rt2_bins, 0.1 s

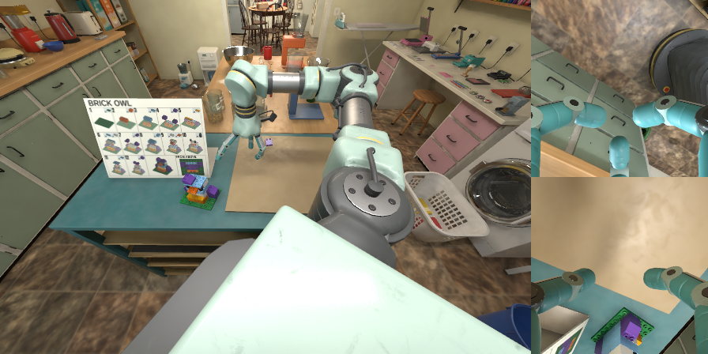R 394 -411 1004, 0 1 -100, -51 86 1, 102, tips 0 -34 147, 29 17 147, -95 55 129. L 361 425 1093, -1 0 -100, 21 -98 0, 27, tips 0 22 133, 18 -11 133, -18 -10 133. Base. Head -54 50. Camera 70 -62 1431, 38 -52 -77, -81 -59 0

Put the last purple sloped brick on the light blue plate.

0 130 120 126 128 128 140 71 128 128 128 128 128 128 128 128 128 128 128 128 128 128 128 207 128 128 128 128 128 128 128 128 128 128 128 128 128 128
